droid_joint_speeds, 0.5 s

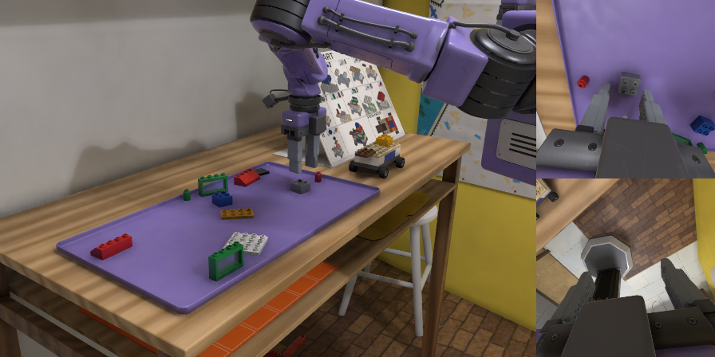R joints 161 56 43 116 -16 -112 82, 401 -256 303, 0 0 -100, 0 -100 0, 94. L joints 117 47 48 101 -52 -78 -97, 512 249 65, 0 -1 -100, -29 96 -1, 44. Torso joints 705. Camera -408 861 424, 82 -47 -34, -49 -87 0

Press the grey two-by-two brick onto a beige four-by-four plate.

[0.00, 0.00, 0.00, 0.00, 0.00, 0.00, 0.00, 0.00, 0.00, 0.01, -0.01, 0.01, -0.01, 0.01, -0.01, 0.54, 0.000]
